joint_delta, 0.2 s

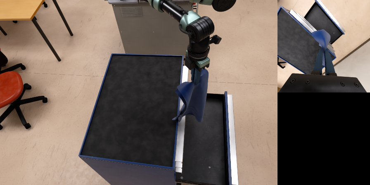R joints 31 109 -80 117 111 -90 93, 356 176 1277, 0 -1 -100, 10 99 -1, 6. Torso joints 788. Camera 748 535 1971, -23 -53 -82, -81 57 -15

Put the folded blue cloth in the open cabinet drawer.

R397502490462498496672498 T498
